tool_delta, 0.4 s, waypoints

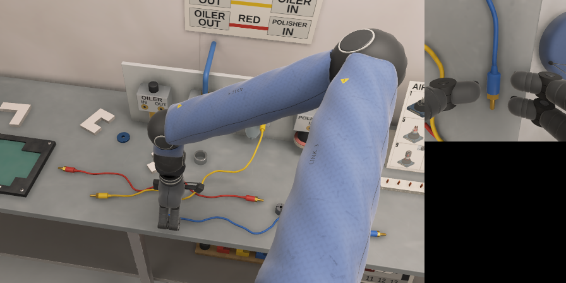R -79 965 571, 0 100 0, -13 0 -99, 29, tips 0 -27 159, 15 25 160, -15 25 160. Base. Camera 1883, 3 75 66, 100 -3 0

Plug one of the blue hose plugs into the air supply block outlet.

R501500536500500499494t500503499i500498499m500497500 B500500500
